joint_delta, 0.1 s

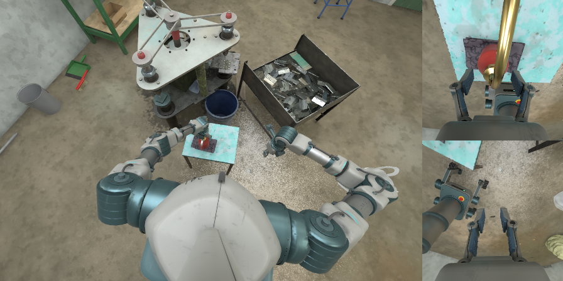R joints 49 55 -75 120 60 -85 34, 360 -228 859, -1 0 -100, 49 -87 0, 32. L joints 39 13 -71 46 48 -59 36, 472 152 606, 0 1 -100, 1 -100 -1, 75. Torso joints 438. Base. Head 11 69. Camera 47 9 1715, 35 7 -93, 20 -98 0

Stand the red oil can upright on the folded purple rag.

R500500500500500500501500 L501528502565494468526500 B500500500 E500500
